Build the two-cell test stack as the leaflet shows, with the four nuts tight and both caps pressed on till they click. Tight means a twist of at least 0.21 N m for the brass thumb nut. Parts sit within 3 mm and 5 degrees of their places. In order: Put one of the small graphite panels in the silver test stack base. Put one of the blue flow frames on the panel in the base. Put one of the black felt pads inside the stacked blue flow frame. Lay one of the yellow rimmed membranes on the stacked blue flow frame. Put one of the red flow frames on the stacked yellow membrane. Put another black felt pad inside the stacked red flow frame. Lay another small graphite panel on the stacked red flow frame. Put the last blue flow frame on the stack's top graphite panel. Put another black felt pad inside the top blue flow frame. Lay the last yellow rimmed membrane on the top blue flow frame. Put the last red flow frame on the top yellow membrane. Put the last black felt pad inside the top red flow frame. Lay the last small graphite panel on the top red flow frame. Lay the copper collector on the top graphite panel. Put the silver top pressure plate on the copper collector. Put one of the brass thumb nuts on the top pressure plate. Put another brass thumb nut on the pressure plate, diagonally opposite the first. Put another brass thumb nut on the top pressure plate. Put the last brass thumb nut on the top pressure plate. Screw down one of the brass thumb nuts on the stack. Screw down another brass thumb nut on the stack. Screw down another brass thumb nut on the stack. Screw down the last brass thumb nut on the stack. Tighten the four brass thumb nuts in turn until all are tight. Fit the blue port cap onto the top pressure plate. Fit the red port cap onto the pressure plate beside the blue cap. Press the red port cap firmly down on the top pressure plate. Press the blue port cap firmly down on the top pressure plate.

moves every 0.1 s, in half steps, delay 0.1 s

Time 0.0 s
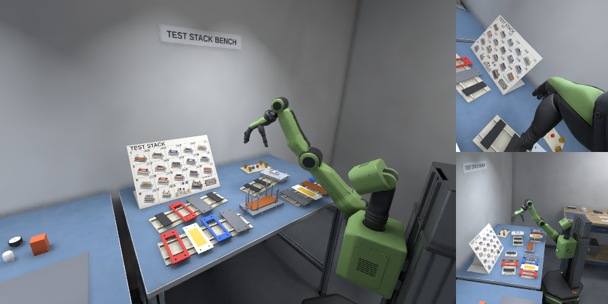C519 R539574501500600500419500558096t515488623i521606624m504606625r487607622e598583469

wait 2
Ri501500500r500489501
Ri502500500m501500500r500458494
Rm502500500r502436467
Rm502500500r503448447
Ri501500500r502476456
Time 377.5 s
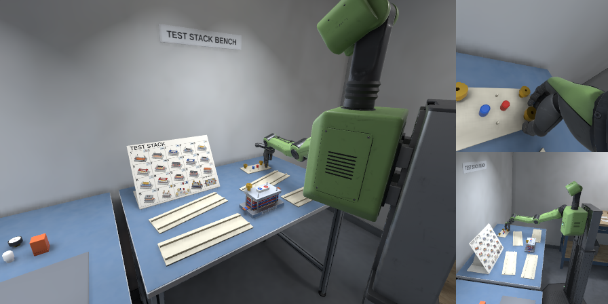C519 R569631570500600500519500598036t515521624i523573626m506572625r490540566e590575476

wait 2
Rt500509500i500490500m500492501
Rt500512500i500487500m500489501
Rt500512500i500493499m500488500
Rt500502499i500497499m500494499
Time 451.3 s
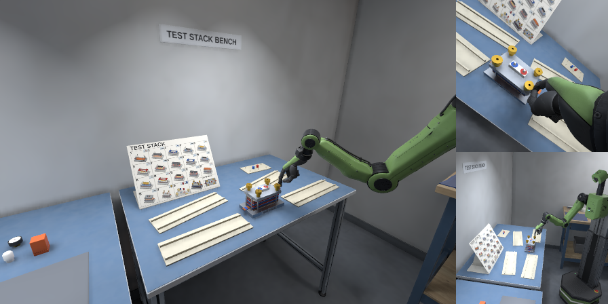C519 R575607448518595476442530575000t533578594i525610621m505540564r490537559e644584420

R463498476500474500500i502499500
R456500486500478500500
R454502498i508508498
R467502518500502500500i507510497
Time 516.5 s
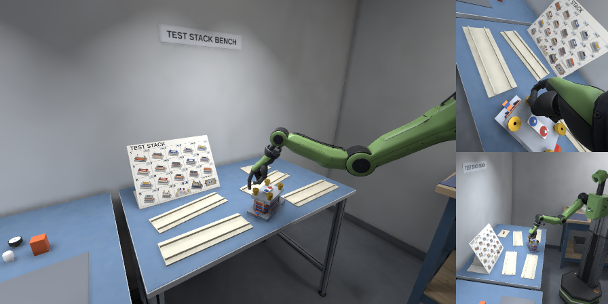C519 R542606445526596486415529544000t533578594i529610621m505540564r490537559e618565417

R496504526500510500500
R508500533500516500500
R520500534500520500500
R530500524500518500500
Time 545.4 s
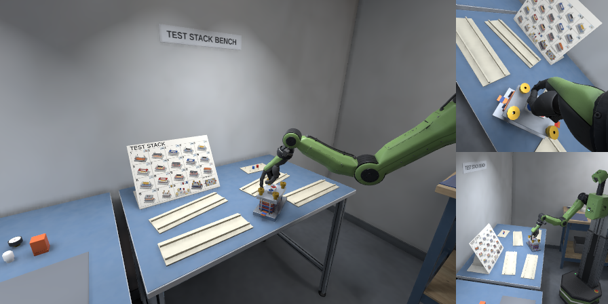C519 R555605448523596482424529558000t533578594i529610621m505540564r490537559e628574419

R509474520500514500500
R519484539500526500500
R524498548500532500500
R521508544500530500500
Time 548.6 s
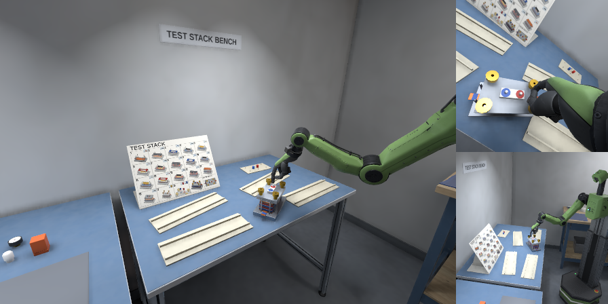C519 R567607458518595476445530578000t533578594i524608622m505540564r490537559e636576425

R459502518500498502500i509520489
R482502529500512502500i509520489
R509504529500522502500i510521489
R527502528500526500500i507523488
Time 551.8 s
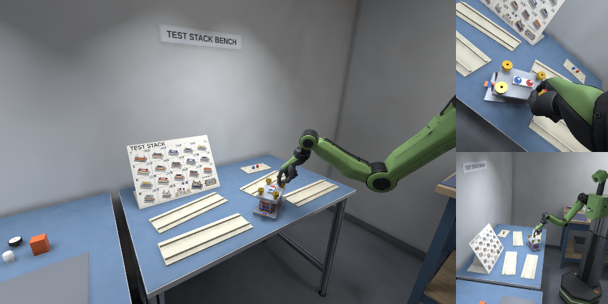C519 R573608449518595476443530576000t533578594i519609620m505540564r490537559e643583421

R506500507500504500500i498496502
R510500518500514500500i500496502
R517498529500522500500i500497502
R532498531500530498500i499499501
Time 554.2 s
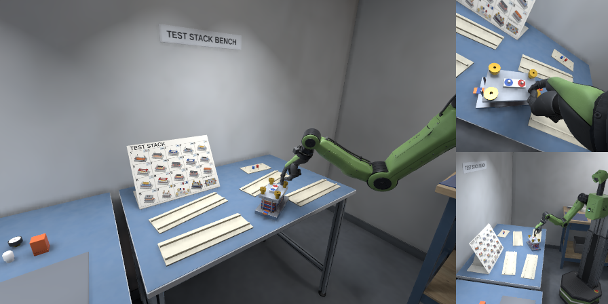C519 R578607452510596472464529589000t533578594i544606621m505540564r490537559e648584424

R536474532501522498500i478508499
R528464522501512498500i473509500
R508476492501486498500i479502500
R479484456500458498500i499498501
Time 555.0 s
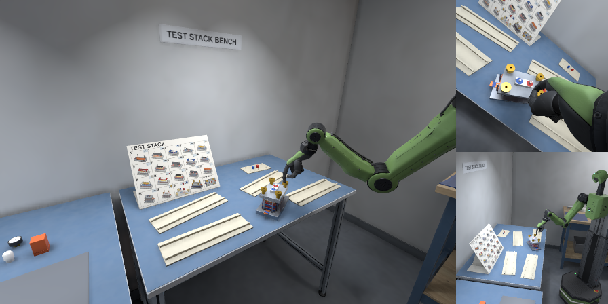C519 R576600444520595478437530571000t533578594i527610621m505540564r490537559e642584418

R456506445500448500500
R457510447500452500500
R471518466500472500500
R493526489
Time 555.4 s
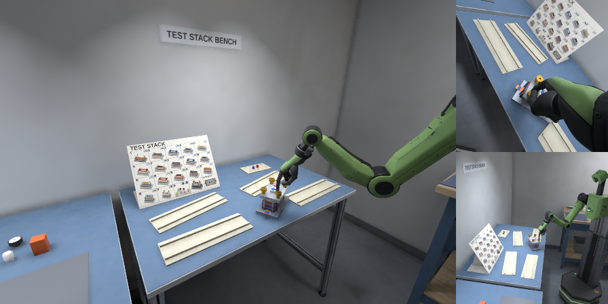C519 R568602433527595487415530544000t533578594i528610622m505540564r490537559e637583410

R504526501
R503522505500502502500
R497512513500508502500
R495504524500516500500
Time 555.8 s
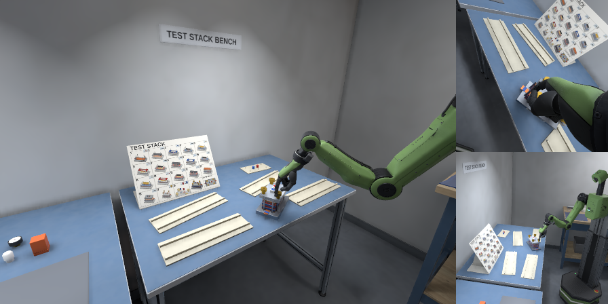C519 R568607433527595487415530544000t533578594i528610622m505540564r490537559e639584410

R505500532500522500500i500499500
R520500534500526500500
R535500525500524500500i497498500
R539500509500518500500i496496501
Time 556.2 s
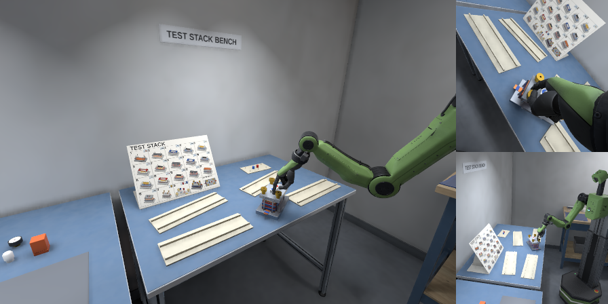C519 R569607439524595483423530557000t533578594i530613620m505540564r490537559e641584414

R528500489500504500500i498497501
R513498476500490500500i500499500
R493500471500478498500i501500500
R479500470500472500500
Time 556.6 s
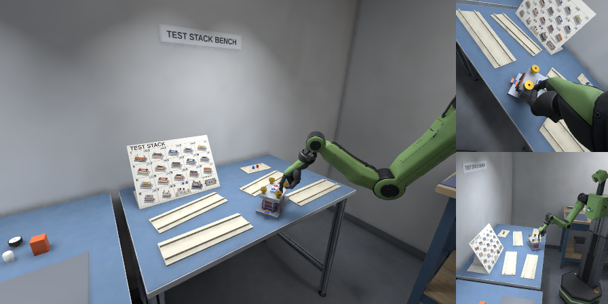C519 R575607437524596483423529557000t533578594i525609621m505540564r490537559e644586412

R465500473500474500500i506500500
R456500478498480500500i511503499
R455502492498494500500i513508499
R465504510498506500500i514518495
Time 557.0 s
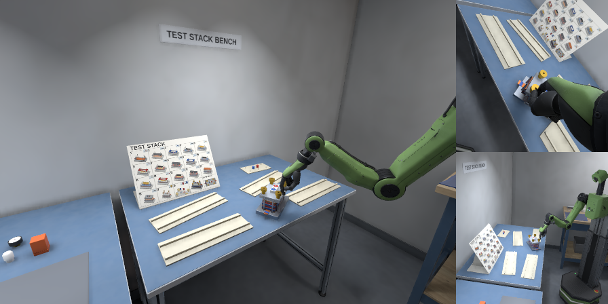C519 R571607434526595486417530547000t533578594i521591625m505540564r490537559e640584410

R488504527500516500500i510524494
R506504535500524500500i508527492
R518504535500524502500i509532490
R523504529502520500500i501533490
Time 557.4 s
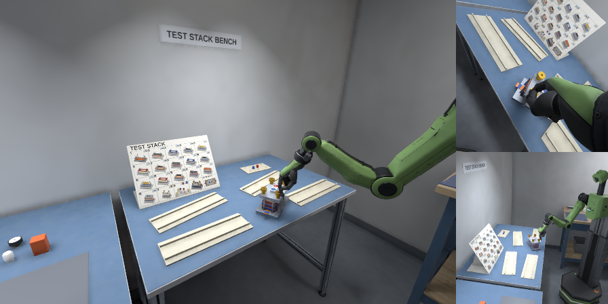C519 R571607436524595482422530555000t533577595i536588626m505540564r490537559e641585412

R521504518502508500500i496532491
R512504505502496500500i491530491
R495504495502484500500i488527491
R479504489501478498500i488524490
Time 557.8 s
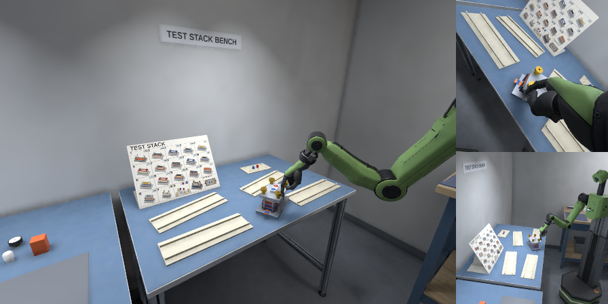C519 R575607434524596483421529554000t533578594i538604623m505540564r490537559e644587410

R466504494500482498500i492523489
R458502504500490500500i495522488
R464500521500504502500i499523488
R482500537500518500500i498520487
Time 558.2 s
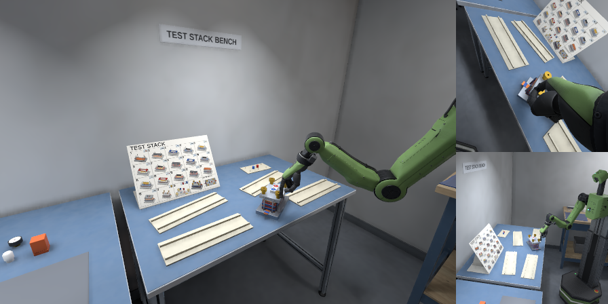C519 R569607433526596486416530545000t533578594i527622617m505540564r490537559e639584410

R513502538500526500500i503495502
R530498532500528502500i504487507
R524490523500522502500i503486507
R508484517500514500500i501493503
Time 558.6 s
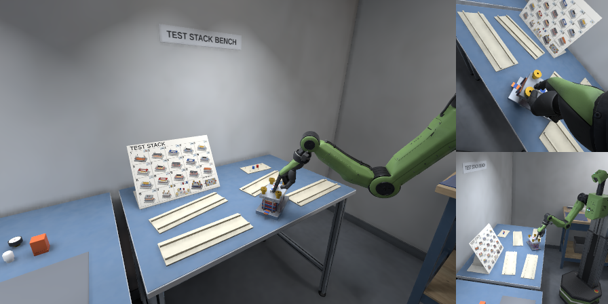C519 R571607440523596482425530560000t533578594i528616620m505540564r490537559e642584415

R498476511i500497500
R493472504i500499500
R467474500500488500500i500500499
R436482497500476500500i501503498
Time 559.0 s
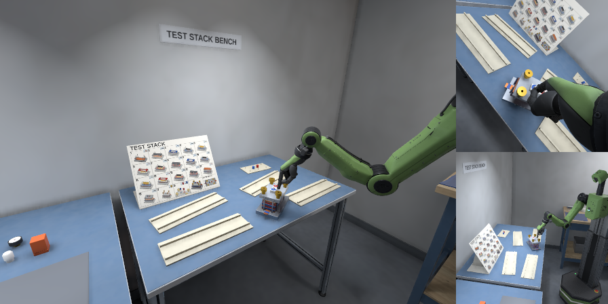C519 R570602442523596481427530562000t533578594i528606624m505540564r490537559e638582416

R417498495500470500500i501504497
R419508495500472500500i501505497
R450508495500484500500i501505497
R483502498500494502500i501504497
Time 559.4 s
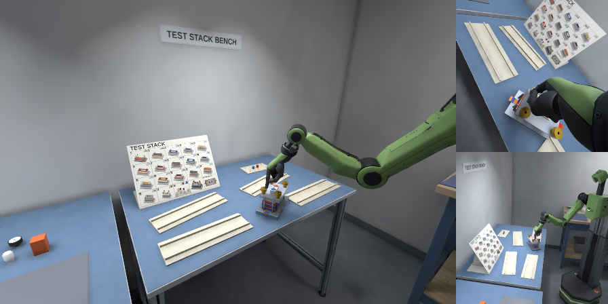C519 R554602441527595486417530546000t533578594i528606624m505540564r490537559e626574415

Ri501504497
Ri500504497
Ri500504497
Ri500504497
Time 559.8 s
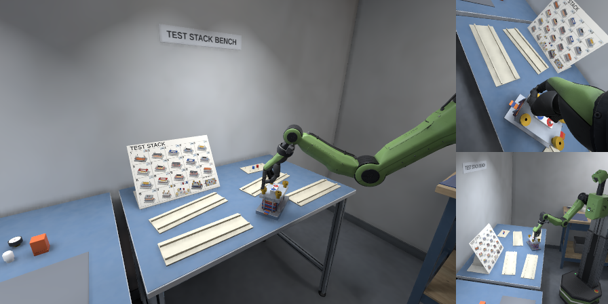C519 R554602441526596486416530546000t533578594i528606624m505540564r490537559e626574415

Ri501504497
R500500498i501504497
Ri501504497
Ri500504497
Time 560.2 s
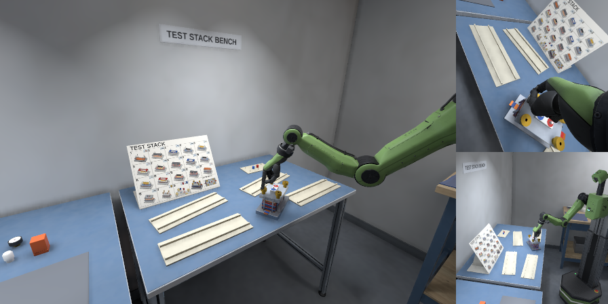C519 R553602440526596486416530545000t533578594i528606624m505540564r490537559e626574415

Ri500504497
Ri500504497
R500506498i501504497
R499516496i501504497
R499524496i501504497
R500522500i500504497
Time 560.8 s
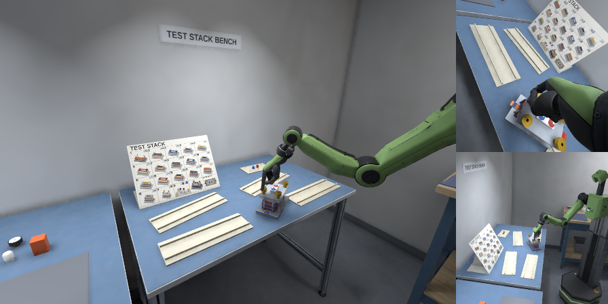C519 R553604440526596486416530545000t533578594i528606624m505540564r490537559e627575414

R500514508500504498500i500504497
R497506521500510500500i500504497
R501502531500516500500i501504497
R514500534500520500500i500504497
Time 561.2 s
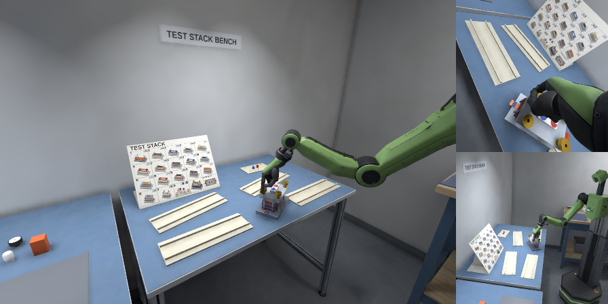C519 R553607442526595484418530549000t533578594i530606624m505540564r490537559e627574416

R529500534500522500500i498504497
R541502525500520500500i494501498
R543502506i495497499
R531500482500498498500i495495499
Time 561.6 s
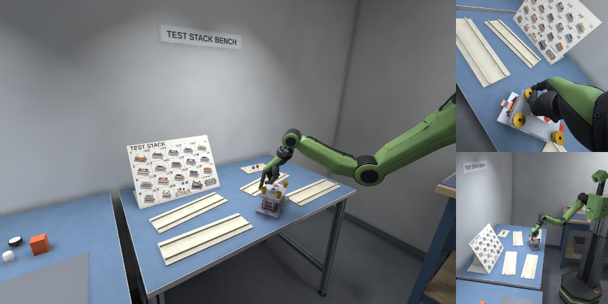C519 R557607447523596481425530560000t533578594i530613621m505540564r490537559e631577418

R505498470500486498500i499499499
R482500465500478500500
R468502469500476500500i503500501
R456502471498478500500i508501501
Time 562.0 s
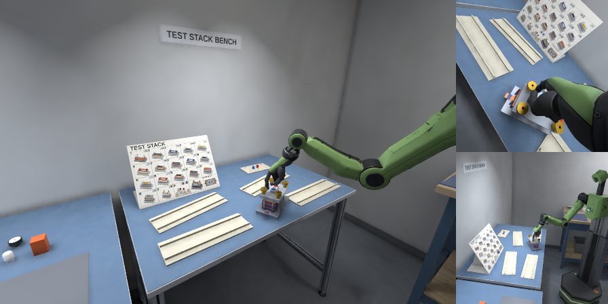C519 R559606444525596484420530553000t533578594i518604621m505540564r490537559e631577416

R453502484i510508499
R463504507500500500500i509512498
R486504528500512500500i507511497
R515502538500520500500i503506498
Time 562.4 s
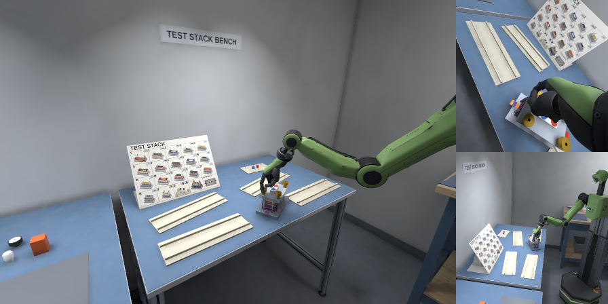C519 R552607442526595485418530549000t533578594i529607622m505540564r490537559e627574416

R532498530500522500500i500503499
R536498514500518500500i498500500
R530500497i497497502
R523500482500496500500i496496502
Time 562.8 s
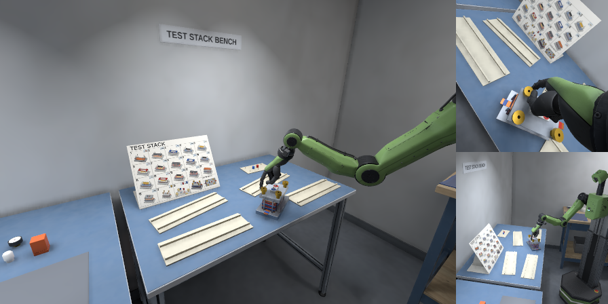C519 R558607447523596481425529560000t533578594i532615619m505540564r490537559e631577418

R508500471500486498500
R487500464500478498500
R471500464500476498500i501493503
R458502469500478500500i507492503
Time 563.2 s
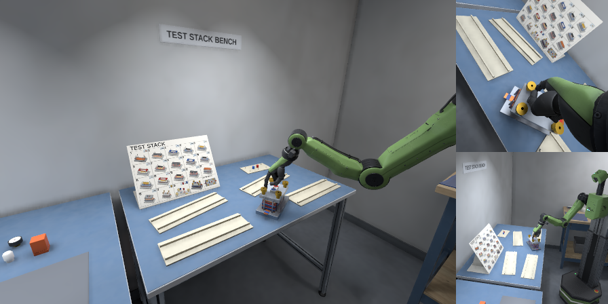C519 R559607444525595484421530553000t533578594i517615619m505540564r490537559e631577416

R456502478i512492504
R462502488498496500500i517497502
R474502496498506500500i519500501
R491502504498512500500i519501500
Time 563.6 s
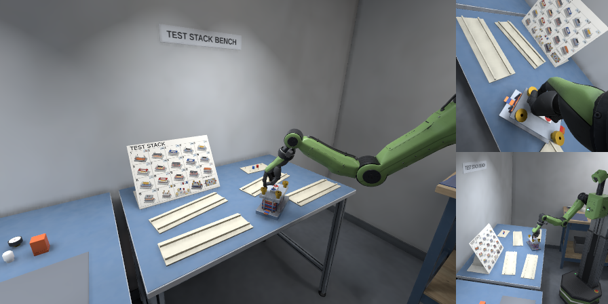C519 R555607446525595484420530552000t533578594i516604623m505540564r490537559e628574418

R509502504498514500500i517500500
R527502500500512500500i512499500
R530500489i509499500
R521500477500494498500i506496501
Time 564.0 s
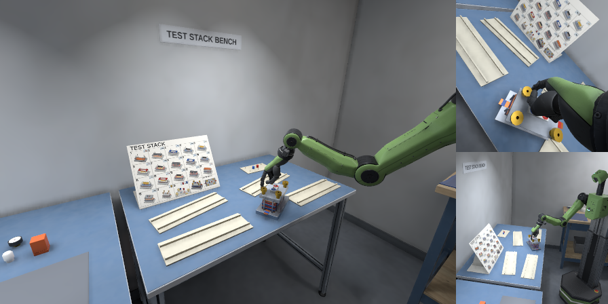C519 R558607448522596481426529561000t533578594i535612620m505540564r490537559e632577419

R502502465500484498500
R481500455500474498500i503493502
R467502454500472498500i504492502
R455502457498474499500i508490503
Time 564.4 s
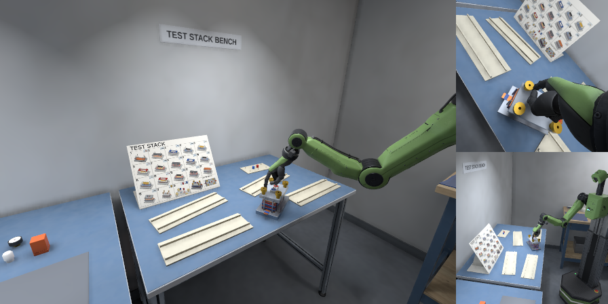C519 R560607446525596484421529554000t533578594i524614620m505540564r490537559e631577417

R452502464498482500500
R460502477498494500500i517493502
R477502489498504500500i519492502
R503502503498512499500i511489503
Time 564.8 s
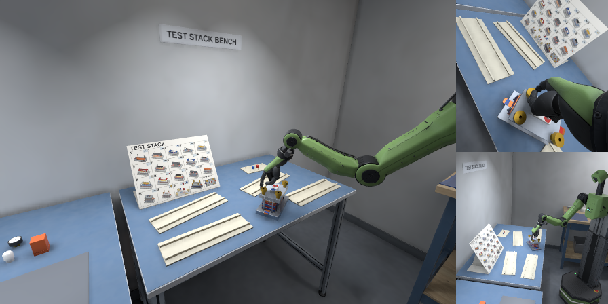C519 R553607445525596484420530552000t533578594i532612620m505540564r490537559e627574417

R524498515500516500500i505492502
R536500514500516500500i500493502
R536500504i494491504
R529498483500496498500i491490505
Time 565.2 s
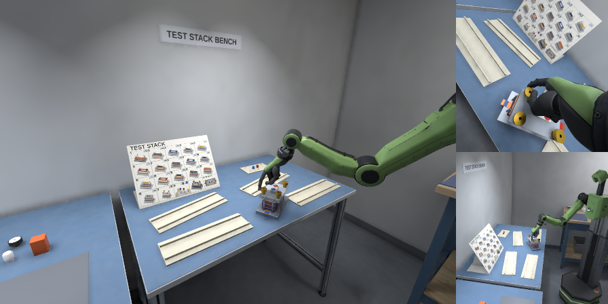C519 R557607448523596481426529560000t533578594i544615617m505540564r490537559e631577419

R512500464500484498500i493486506
R489500455500476498500i497484506
R469502456500474500500i499484506
R454504462498476500500
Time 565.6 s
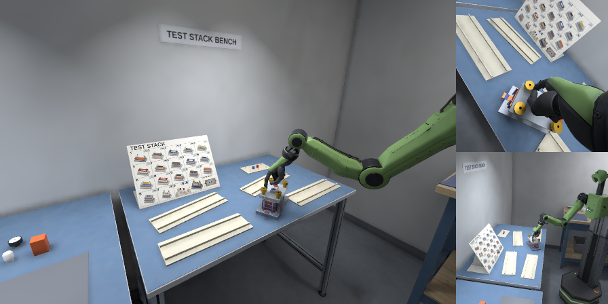C519 R560607445525596484421529554000t533578594i524605623m505540564r490537559e631578416

R452502479i505496501
R468500505500498500500i503503499
R494500526500512500500i500508498
R517498537500522500500i499511497
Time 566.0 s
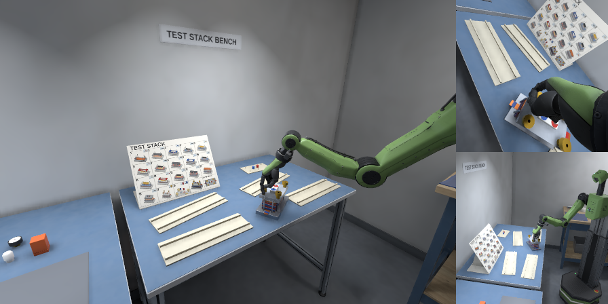C519 R552607443526595485418530549000t533578594i531596625m505540564r490537559e627574416

R530498532500522500500i498508498
R540500530502520500500i493506499
R541500517i491502500
R537498500500502500500i487499502
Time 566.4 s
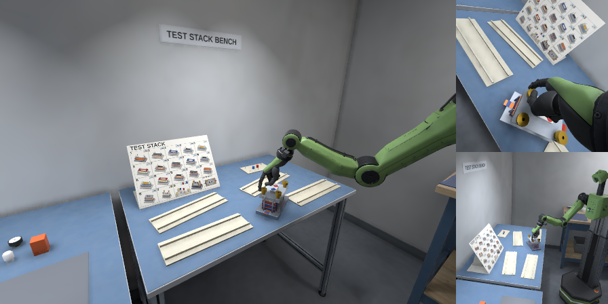C519 R556607445523596482424530558000t533578594i542617617m505540564r490537559e630577417

R523498484500492498500i484495504
R505498476500482498500i483490507
R491498478500480500500i485486509
R480498484500484500500i489483509
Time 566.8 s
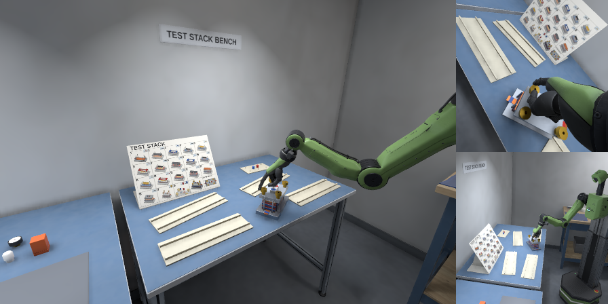C519 R556607442525595484419530550000t533578594i529627612m505540564r490537559e630577415

R481500490i493483508
R488502493500496500500i495485506
R497502497500498500500i498483506
R502500500i499486505
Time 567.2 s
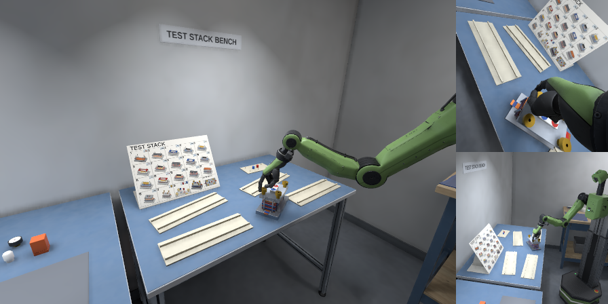C519 R553607440526595486416530545000t533578594i521610621m505540564r490537559e627575414

Ri501488504
R502500508500504500500i501492502
R499500523500510498500i501496501
R504500534500516498500i501499500
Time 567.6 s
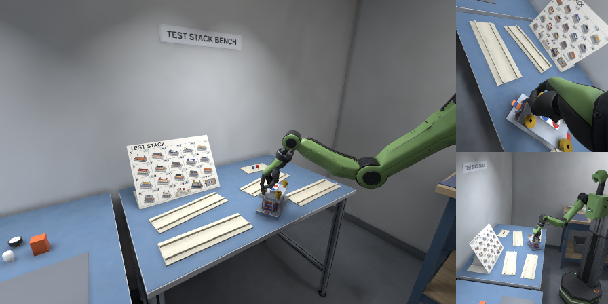C519 R553607441526595485417530546000t533578594i524598625m505540564r490537559e627574415

R516500543500524500500i501502499
R531502544500526500500i499506499
R540502540502522500500i498511498
R542502531
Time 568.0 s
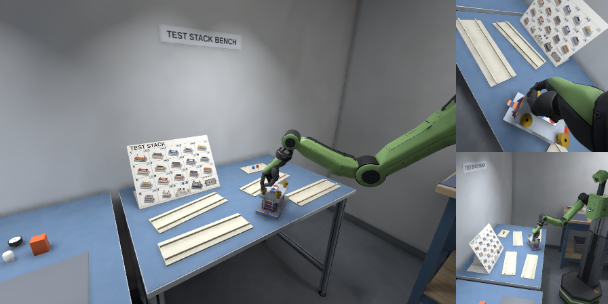C519 R555607443524595482423530556000t533578594i538596624m505540564r490537559e629576417

R537502516502504500500i488508499
R521502503501494498500i484507499
R504500491500488498500i482505500
R488500491500486498500i483501501
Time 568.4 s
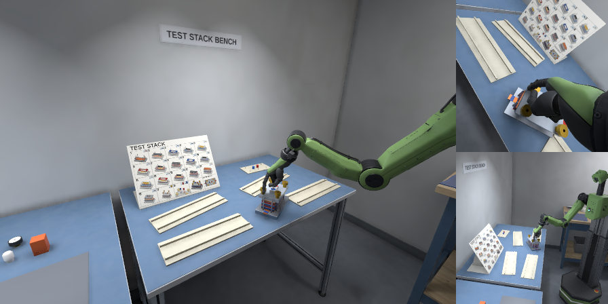C519 R558607442525595483420530552000t533578594i538611620m505540564r490537559e631578415

R475500498500488500500i487499501
R474500510500496500500i489498501
R484500526500510500500i492501499
R496500534500514500500i495503499
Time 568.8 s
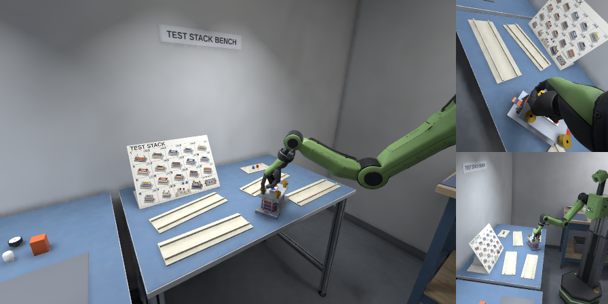C519 R554607441527595485417531547000t533578594i524603624m505540564r490537559e627575415

Ri494506498
R503502528500508502500i495509497
R504502528i495512496
R506500525502506500500i495514495
